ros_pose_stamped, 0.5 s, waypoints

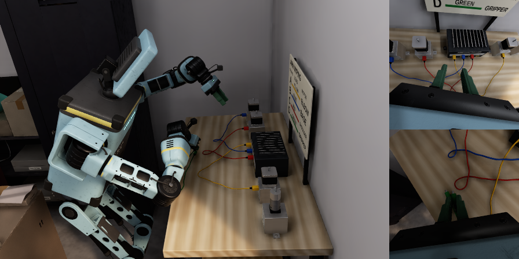R 396 168 64, 25 56 -79, 92 -40 0, 12. L 542 246 270, 60 -14 -79, -21 -98 1, 34. Base. Camera 642 -1242 938, -15 87 -48, 99 12 -8
right_pose: {position: {x: 0.3963, y: 0.1682, z: 0.0639}, orientation: {x: -0.792, y: -0.518, z: -0.271, w: 0.177}}
right_gripper: {position: 0.0119}
left_pose: {position: {x: 0.5423, y: 0.2464, z: 0.2701}, orientation: {x: 0.940, y: -0.097, z: 0.324, w: 0.039}}
left_gripper: {position: 0.0338}
base: {forward: 0.0000, left: 0.0000, turn_left: 0.000}

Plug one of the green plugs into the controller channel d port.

right_pose: {position: {x: 0.5057, y: 0.1013, z: 0.0868}, orientation: {x: -0.903, y: -0.286, z: -0.308, w: 0.095}}
right_gripper: {position: 0.0000}
left_pose: {position: {x: 0.5424, y: 0.2464, z: 0.2700}, orientation: {x: 0.940, y: -0.097, z: 0.324, w: 0.039}}
